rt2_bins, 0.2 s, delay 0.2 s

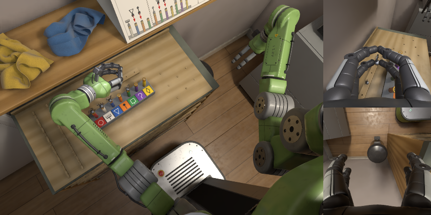R 389 -471 75, 0 0 -100, 0 100 0, 126, tips 18 -74 147, 18 74 147, -18 74 147, -18 -74 147. L 595 87 173, 32 -83 -46, -94 -35 -3, 0, tips 18 6 145, 18 -5 145, -18 -12 147, -18 12 146. Base. Camera 252 188 894, 18 -21 -96, -56 -82 8

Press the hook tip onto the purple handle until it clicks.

0 128 128 128 128 128 128 0 128 128 128 128 128 128 128 128 128 128 128 128 115 117 123 137 133 127 255 128 128 128 128 128 128 128 128 128 128 128 128 128 128 128
